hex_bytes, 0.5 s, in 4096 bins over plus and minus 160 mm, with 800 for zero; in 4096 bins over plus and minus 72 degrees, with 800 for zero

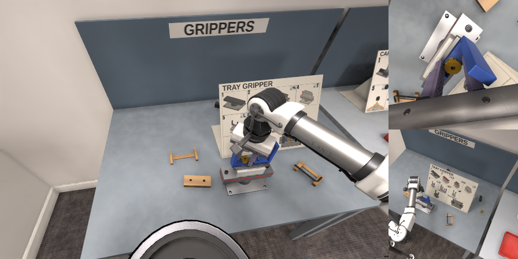R 163 482 314, -1 100 0, -84 -1 54, 30. Base. Camera 626, 0 74 68, 100 0 0

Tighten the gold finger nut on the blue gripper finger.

8008008008007FF942CD6800800800
